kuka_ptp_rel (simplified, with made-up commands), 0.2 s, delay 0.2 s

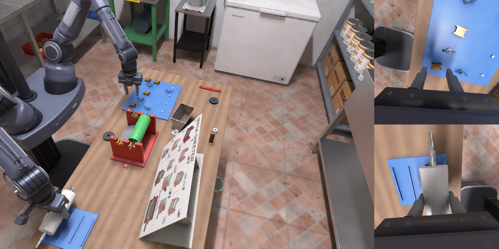R joints 26 32 -7 94 -18 43 -112, 441 -445 48, 4 0 -100, -100 -5 -4, 51. L joints 3 29 6 111 -33 46 -52, 428 210 83, 0 0 -100, 98 20 0, 44. Torso joints 504. Base. Camera 908 -680 933, -13 67 -73, 96 27 8

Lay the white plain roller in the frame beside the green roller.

R: PTP_REL {A1 2.46, A2 -2.14, A3 1.64, A4 3.10, A5 1.65, A6 -5.18, A7 -2.47}
R: GRIP(41.0)
